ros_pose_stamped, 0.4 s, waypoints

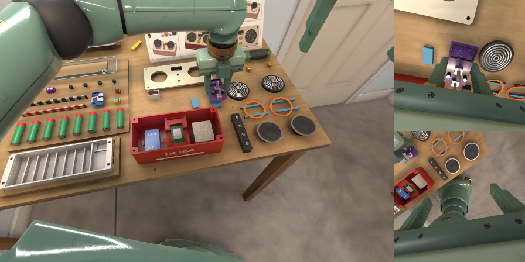R 453 -159 288, 0 0 -100, 0 -100 0, 110. L 580 23 47, 0 0 -100, 32 -95 0, 43. Base. Camera 183 12 446, 52 9 -85, 17 -99 0
right_pose: {position: {x: 0.4529, y: -0.1585, z: 0.2881}, orientation: {x: 1.000, y: 0.000, z: -0.001, w: 0.000}}
right_gripper: {position: 0.1100}
left_pose: {position: {x: 0.5796, y: 0.0228, z: 0.0472}, orientation: {x: 0.987, y: 0.163, z: 0.002, w: 0.002}}
left_gripper: {position: 0.0428}
base: {forward: 0.0000, left: 0.0000, turn_left: 0.000}

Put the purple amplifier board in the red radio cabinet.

right_pose: {position: {x: 0.4525, y: -0.1585, z: 0.2882}, orientation: {x: 1.000, y: 0.000, z: 0.000, w: 0.000}}
left_pose: {position: {x: 0.5262, y: 0.0490, z: 0.0924}, orientation: {x: 0.987, y: 0.163, z: 0.001, w: 0.001}}
left_gripper: {position: 0.0330}
